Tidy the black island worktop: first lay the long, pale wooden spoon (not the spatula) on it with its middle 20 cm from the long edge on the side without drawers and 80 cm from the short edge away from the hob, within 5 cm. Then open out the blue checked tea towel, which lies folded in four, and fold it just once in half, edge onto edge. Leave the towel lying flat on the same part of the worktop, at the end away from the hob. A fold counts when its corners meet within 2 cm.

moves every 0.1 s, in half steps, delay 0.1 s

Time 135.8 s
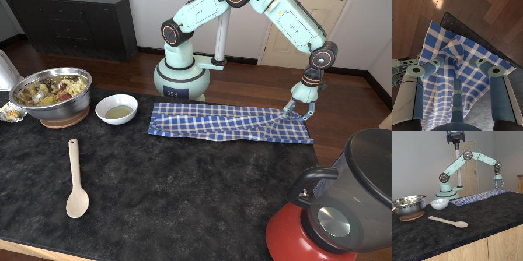C546 R606631402500600500487500401096t500441652i547527652m453527652e539532447

R414442498t500485496
R391462496
R378488495
R376504495
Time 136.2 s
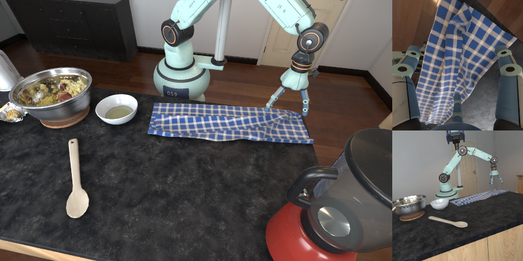C546 R586621401501600500487500401142t500418647i571541647m429541647e523518450

R377510496i500500499
R375512497
R374512496
R391518496
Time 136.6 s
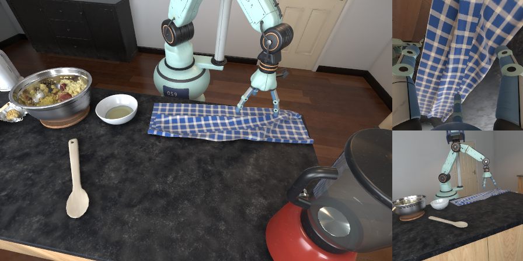C546 R558623401501600500487500401142t500417647i570541647m429541647e508510453

R412526499
R440534500
R462536501
R479524502
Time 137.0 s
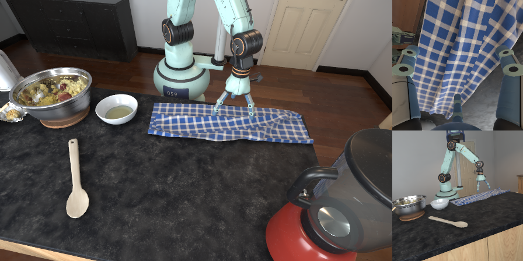C546 R542629401501600500487500401142t500417647i571541646m429541647e503509453

hold
R500500500
hold
R502502499
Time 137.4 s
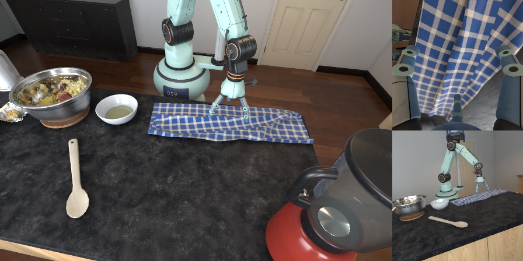C546 R539632401500600500487500401142t500417647i571541646m429541647e503509452

R502516499
R499536498
R499544498
R501542497
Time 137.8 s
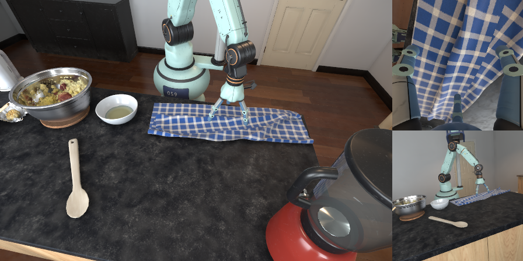C546 R539637401500600500487500401142t500417647i571541646m429541647e504511450

R500528500
hold
hold
hold
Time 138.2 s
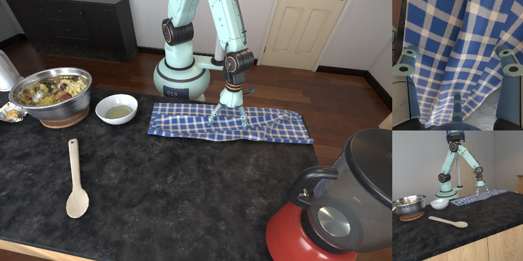C546 R539641401500600500487500401142t500417647i571541646m429541647e506513447

R500502500
R500504500
R500506500
R500506500
hold
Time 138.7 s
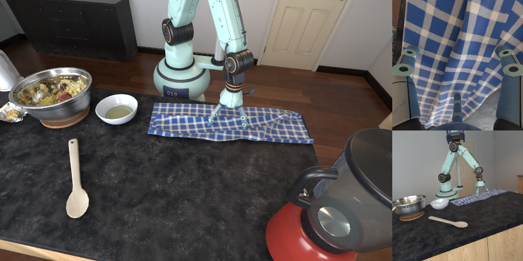C546 R539642401500600500487500401142t500417647i571541646m429541647e506514446

hold
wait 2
R500502500
R499504498
R499506498
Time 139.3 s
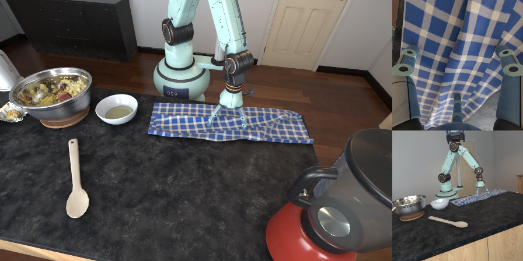C546 R539643400500600500487500401142t500417647i571541646m429541647e506514446

R500506500
R500506500
Rt500501500m501500499
hold
hold
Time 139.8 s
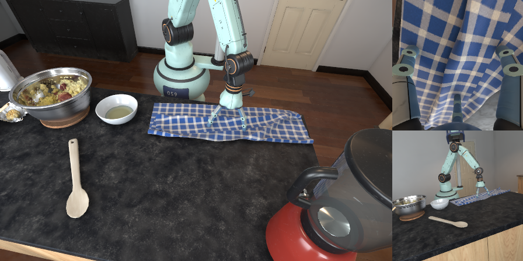C546 R539643400499600500487500401142t500417647i571541646m428541647e507514446

R497504495500502500500
R487506480500504500500i500500501m502500501
R476506465500508500500t500502501
R469506454500512500500
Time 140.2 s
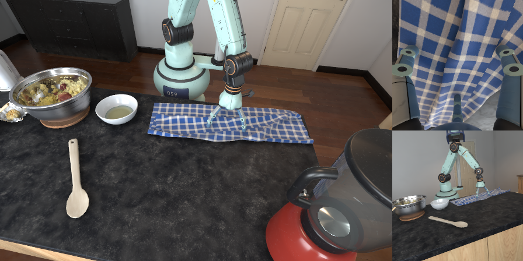C546 R538644399500600500485500401142t500417646i572541646m429541646e506515445

R468506452502512499500
R472506459502510499500t500503501i497500501m501500501
R480506470500506500500
R490508485500504500500
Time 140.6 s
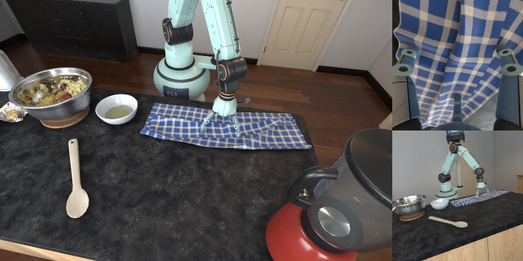C546 R531643389500600501477500403142t500418647i572541647m429541646e503517440

R497508495i497500500m501500501
hold
hold
Rm501500501
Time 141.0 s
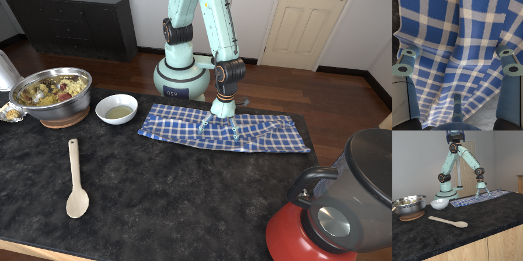C546 R530643387499600500476500403142t500418646i571541646m428541647e503517440

hold
R500494500t500510500i490494500m509495500
R499478498t500513500i488493501m511493500
R493464500i490494500
R480454499t500507500i490494500m508495499
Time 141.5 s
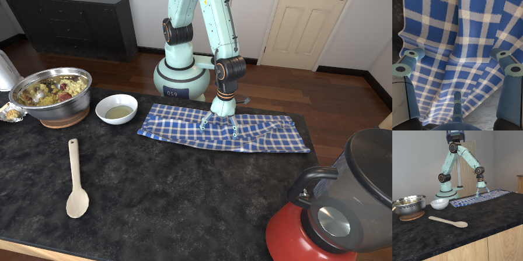C546 R530639387500600500476500403124t500430647i560535647m439535647e502515442

R459458496t500506500i490494500m509495500
R430474492500502500500t500505500i490494500m510495500
R408486492t500506500i490494500m510494500
R398490492500502500500t500507500i490494500m510494500
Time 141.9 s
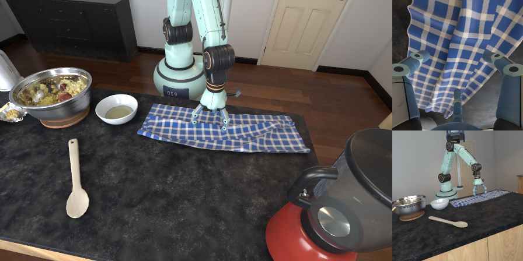C546 R518633386500600500475500403106t500436647i550529647m448530647e496512446

R395490491500504500500t500508500i490494500m510494500
R393492492t500508500i490494500m510494500
R398492492499502503500t500508500i490494500m510494500
R402494491499502503500t500508500i490494500m510494500
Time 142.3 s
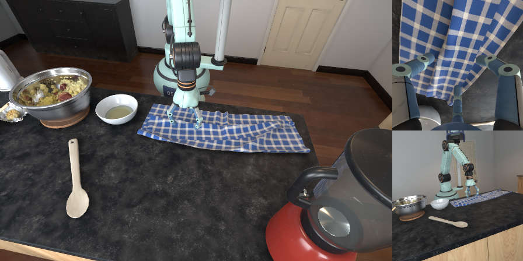C546 R495631385501600500473500404082t500445647i539523647m459524647e487509448

R413496493501504502500t500509500i489494500m511494500
R428502493501504502500t500511500i489494500m511494500
R438508494499504503500t500512500i495497500m511494500
R441510494498506501500t500512500i495497500m505497500
